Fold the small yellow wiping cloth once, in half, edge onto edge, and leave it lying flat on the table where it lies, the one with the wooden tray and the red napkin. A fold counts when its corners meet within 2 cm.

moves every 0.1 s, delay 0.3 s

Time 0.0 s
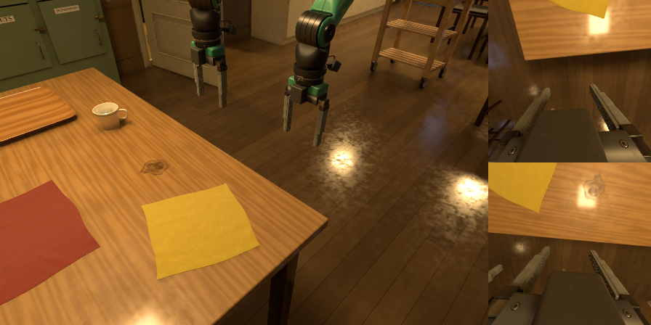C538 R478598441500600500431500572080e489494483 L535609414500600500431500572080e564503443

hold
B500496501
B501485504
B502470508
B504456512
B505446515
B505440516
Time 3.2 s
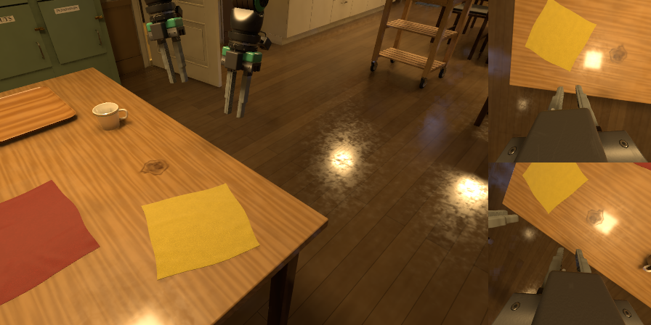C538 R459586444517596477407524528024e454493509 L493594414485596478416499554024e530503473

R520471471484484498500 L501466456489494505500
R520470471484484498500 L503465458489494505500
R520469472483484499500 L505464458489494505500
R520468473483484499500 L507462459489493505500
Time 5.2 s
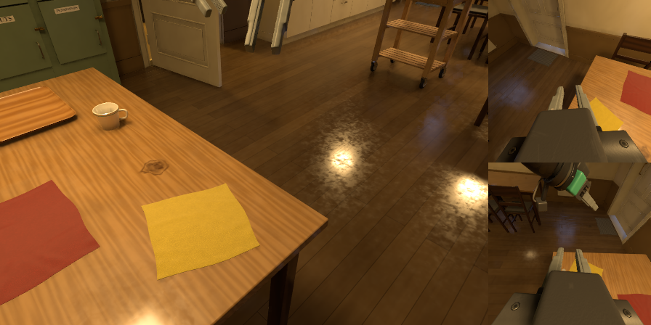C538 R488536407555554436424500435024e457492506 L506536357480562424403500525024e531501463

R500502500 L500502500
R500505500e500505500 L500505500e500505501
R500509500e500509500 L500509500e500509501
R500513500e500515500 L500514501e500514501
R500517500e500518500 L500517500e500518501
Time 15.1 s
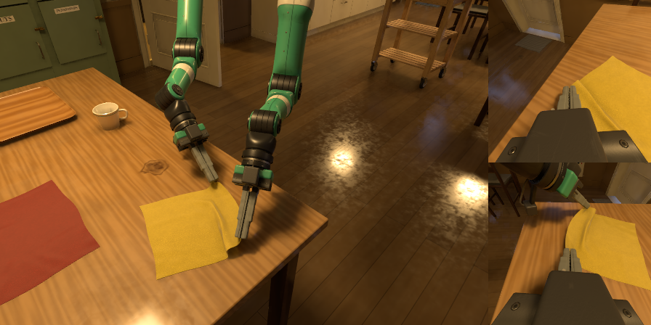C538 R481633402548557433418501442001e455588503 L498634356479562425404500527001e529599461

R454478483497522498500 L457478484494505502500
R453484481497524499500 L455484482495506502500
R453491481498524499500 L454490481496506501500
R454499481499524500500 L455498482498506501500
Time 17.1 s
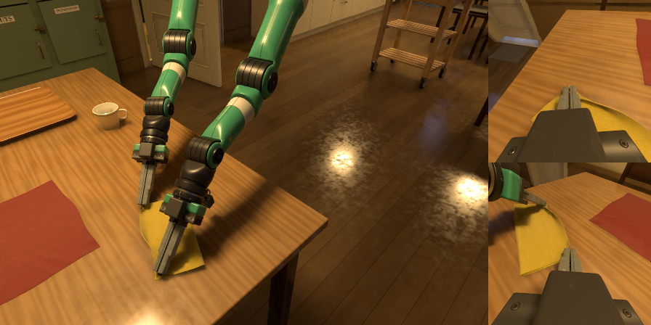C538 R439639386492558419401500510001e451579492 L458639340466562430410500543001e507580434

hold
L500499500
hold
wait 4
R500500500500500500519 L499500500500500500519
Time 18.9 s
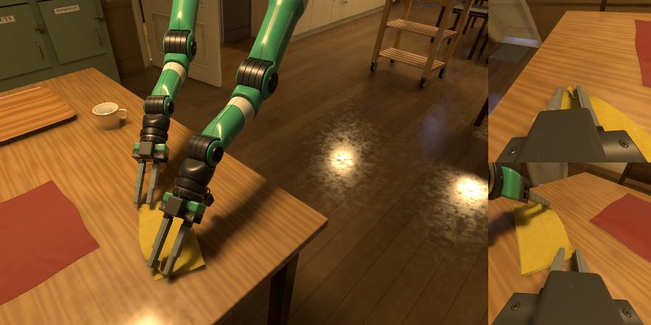C538 R439638386492558419401500510020e452581493 L458637340466562430410500544032e508581435

R503468540494500501500 L517468537490500505500
R504475539492500501500 L517475536489500505500
R503484528493500501500 L512484526491500504500
R502491515 L507491514
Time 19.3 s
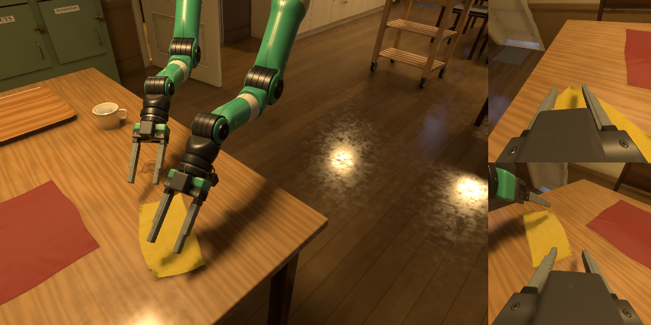C538 R439626394492558419401500510050e453590505 L461626348465560428410500544050e513590445

hold
hold
R500500500499500500500
hold
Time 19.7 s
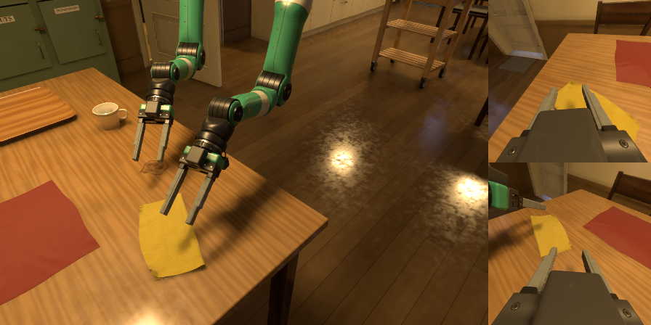C538 R441620405491552415401500510050e455596517 L466620358463551423410500544050e520597457

hold
hold
hold
hold
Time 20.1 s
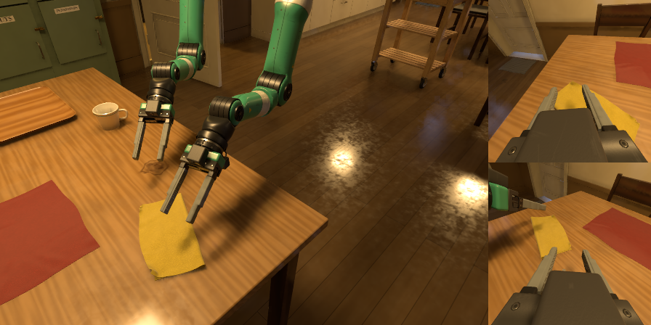C538 R441619405491551414401500510050e455596518 L466619358462550422410500544050e520597457

hold
hold
hold
hold
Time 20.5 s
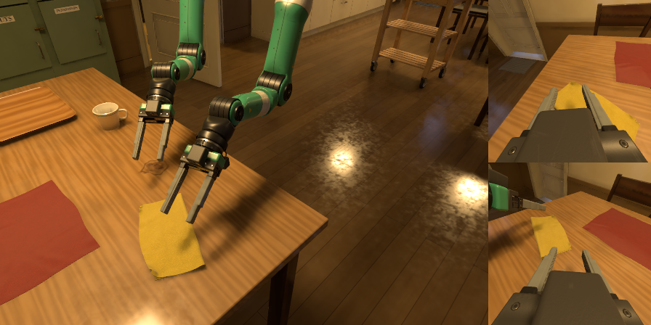C538 R441619405491550414401500510050e455596518 L466619358462550422410500544050e520597457

hold
hold
hold
hold
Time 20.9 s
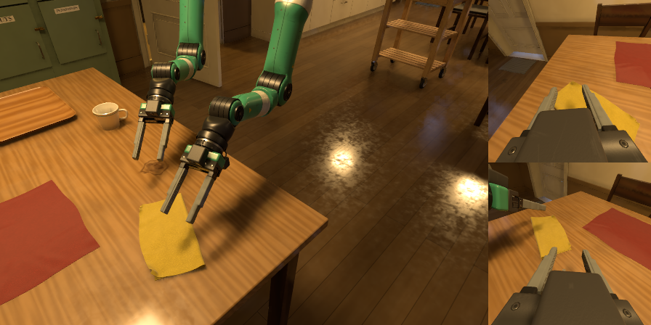C538 R441619405491550414401500510050e455596518 L466619358462550422410500544050e520597457

done
